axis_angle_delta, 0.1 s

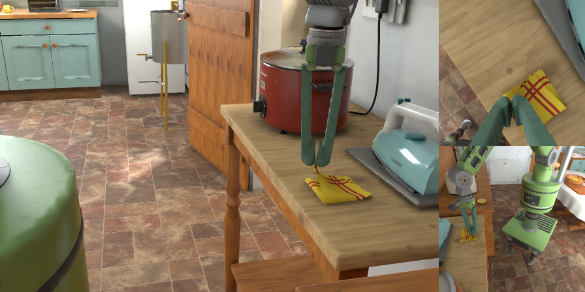R 722 -143 948, 1 0 -100, 33 -94 0, 1. Camera -81 -431 1287, 78 50 -36, 54 -84 1

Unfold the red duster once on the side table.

position: -0.8 -0.8 1.2; rotation: -0.02 0.04 -1.00 11.5; gripper: 0.0
